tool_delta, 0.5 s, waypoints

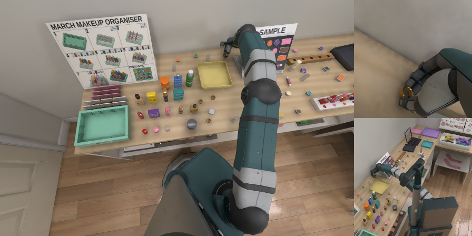R 310 590 661, 0 100 -1, 15 1 99, 15, tips 15 33 124, 21 65 125, 4 61 125. Base. Head 52 69. Camera 606, 0 93 36, 100 0 0

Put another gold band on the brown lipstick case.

R501500495500500499485t502515495i499488497m500494498 B500500501 E503500
